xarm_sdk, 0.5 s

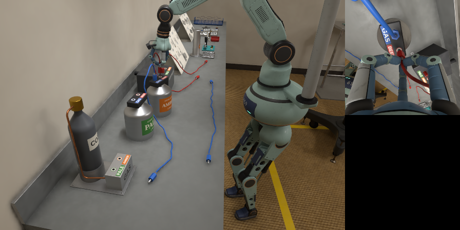R 573 -97 1078, 12 -4 -99, 16 -99 6, 4, tips 0 -13 133, 7 6 132, -7 5 131. Base. Camera 687 1077 1516, -13 -84 -53, -99 15 1
arm.set_servo_cartesian([572.7, -97.4, 1077.9, 176.7, -6.5, 9.8])
arm.set_gripper_position(25)
arm.move_thumb(0.0, -12.7, 132.8)
arm.move_index(7.2, 5.6, 131.9)
arm.move_middle(-6.7, 5.0, 130.8)
base.move(0.0, 0.0, 0.0)

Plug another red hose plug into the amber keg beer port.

arm.set_servo_cartesian([572.7, -97.2, 1075.2, 177.1, -7.1, 9.7])
arm.set_gripper_position(1)
arm.move_thumb(0.0, -2.5, 125.7)
arm.move_index(-4.7, -2.4, 121.3)
arm.move_middle(4.3, -2.9, 121.3)
